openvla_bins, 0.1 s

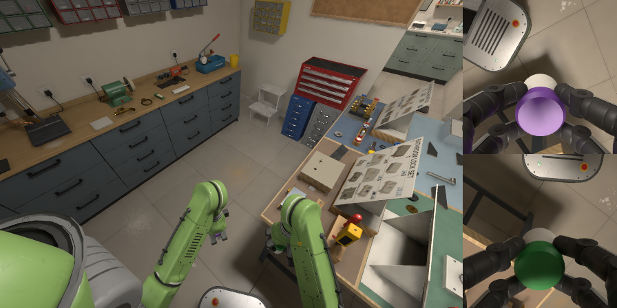R 169 316 606, 0 68 73, -100 -7 6, 22, tips 19 -19 145, 18 19 146, -18 17 146, -18 -18 146. L -57 283 636, 0 68 73, -34 -69 64, 22, tips 18 19 145, 18 -18 145, -18 -17 145, -18 18 145. Base. Head 11 47. Camera 849, 0 -68 -73

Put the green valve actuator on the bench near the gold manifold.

128 128 128 128 128 128 15 128 128 128 128 128 128 128 128 128 128 128 128 128 128 128 128 128 128 13 128 128 128 128 128 128 128 127 128 128 128 128 143 147 120 128 128
